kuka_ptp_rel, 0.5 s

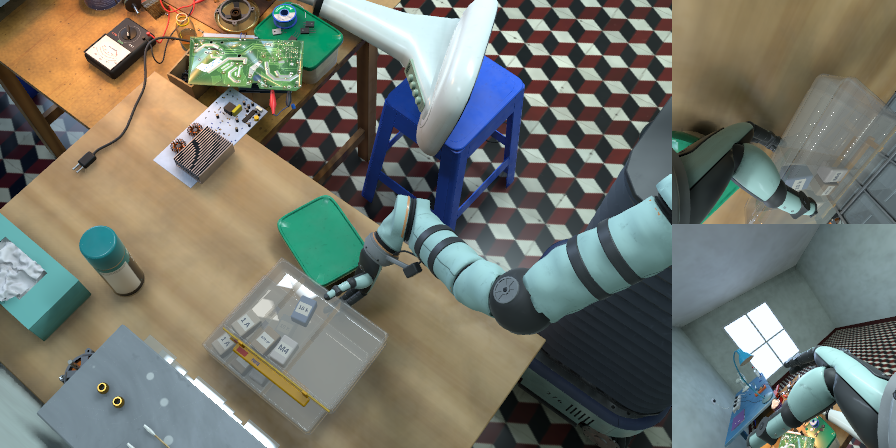R joints 132 29 -100 120 78 -114 -112, 445 80 580, 76 64 -12, 65 -76 3, 81, tips 13 -10 103, 18 89 104, 3 89 105. L joints 25 47 -50 71 31 -94 -35, 426 538 78, 27 96 0, 0 0 100, 72, tips 13 2 104, 17 -82 107, 3 -82 105. Torso joints 356. Camera 111 849 1254, 31 -33 -89, -78 -63 -4

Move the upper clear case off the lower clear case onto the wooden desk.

R: PTP_REL {A1 0.05, A2 0.01, A3 0.01, A4 0.07, A5 0.07, A6 -0.07, A7 0.08}
L: PTP_REL {A1 -0.09, A2 0.29, A3 0.10, A4 0.22, A5 0.08, A6 0.07, A7 -0.11}
L: GRIP(38.5)
L: SET_thumb({thumb_x 0.1, thumb_y -10.9, thumb_z 0.3})
L: SET_index({index_x -0.1, index_y 15.1, index_z 0.1})
L: SET_middle({middle_x 0.0, middle_y 3.5, middle_z 0.1})
